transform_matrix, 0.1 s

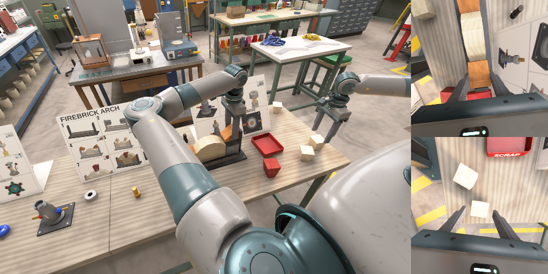R 443 -433 84, 0 0 -100, 97 -24 0, 80. L 585 -27 143, 0 0 -100, 100 -7 0, 56. Base. Camera 51 313 693, 68 -28 -68, -41 -91 -4
right matrix: 0.238 0.971 0.000 0.443 0.971 -0.238 0.004 -0.433 0.004 -0.001 -1.000 0.084; gripper: 0.080
left matrix: 0.074 0.997 0.002 0.585 0.997 -0.074 0.000 -0.027 0.000 0.002 -1.000 0.143; gripper: 0.056
base: 0.000 0.000 0.000

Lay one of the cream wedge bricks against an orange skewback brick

right matrix: 0.246 0.969 -0.001 0.443 0.969 -0.246 0.005 -0.434 0.005 -0.002 -1.000 0.077
left matrix: 0.075 0.997 0.002 0.585 0.997 -0.075 0.000 -0.029 0.000 0.002 -1.000 0.138; gripper: 0.046
